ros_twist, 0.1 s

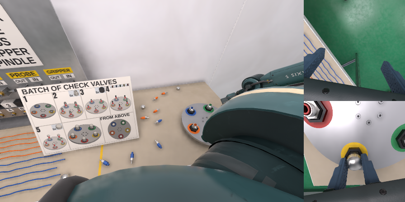R 167 -548 76, 0 0 -100, 98 -20 0, 27. L 237 424 265, 0 0 -100, -42 91 0, 110. Base. Head -34 45. Camera 96 -45 534, 59 -40 -70, -56 -83 0

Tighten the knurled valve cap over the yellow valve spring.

right_twist: {linear: {x: 0.000, y: 0.000, z: 0.000}, angular: {x: 0.00, y: 0.00, z: -0.99}}
right_gripper: {position: 0.021}
left_twist: {linear: {x: 0.000, y: 0.000, z: 0.000}, angular: {x: 0.00, y: 0.00, z: 0.00}}
left_gripper: {position: 0.110}
cmd_vel: {linear: {x: 0.000, y: 0.000}, angular: {z: 0.00}}
head: {pan: 0.00, tilt: 0.00}
